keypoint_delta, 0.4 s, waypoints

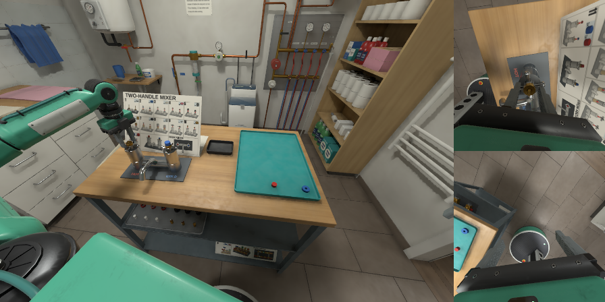R 522 315 114, 0 100 0, 57 0 -82, 110. L -416 383 510, 0 100 0, 40 0 92, 38. Base. Camera 1358, 0 65 76, 100 0 0

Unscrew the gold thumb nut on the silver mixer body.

R501501500 L499499500532500464468500536 B500500500
